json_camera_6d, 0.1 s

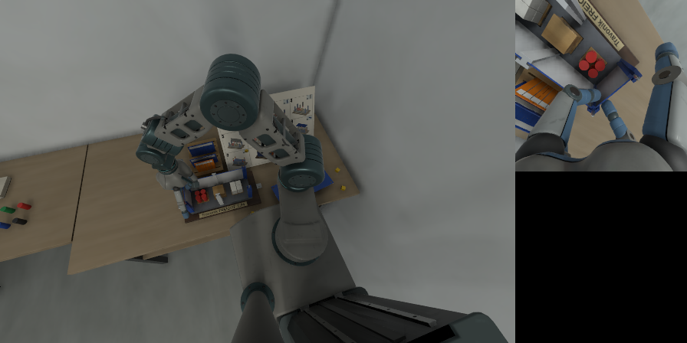R -281 60 731, -5 47 88, -96 21 -16, 9, tips 0 -14 157, 113 0 147, 0 14 157, -113 0 147. Base. Head -17 62. Camera 786, 0 -47 -88
{"arm": {"position": [-0.281, 0.060, 0.731], "rotation": [0.259, 0.861, -0.439, -0.965, 0.208, -0.162], "gripper": 0.009, "thumb": [0.000, -0.014, 0.157], "index": [0.113, 0.000, 0.147], "middle": [0.000, 0.014, 0.157], "ring": [-0.113, 0.000, 0.147]}, "base": [0.000, 0.000, 0.000], "head": [-0.295, 1.081]}

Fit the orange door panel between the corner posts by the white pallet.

{"arm": {"position": [-0.281, 0.056, 0.725], "rotation": [0.250, 0.863, -0.440, -0.967, 0.200, -0.158], "gripper": 0.010, "thumb": [0.000, -0.014, 0.157], "index": [0.123, 0.000, 0.139], "middle": [0.000, 0.014, 0.157], "ring": [-0.122, 0.000, 0.140]}, "base": [0.000, 0.000, 0.000], "head": [-0.295, 1.081]}
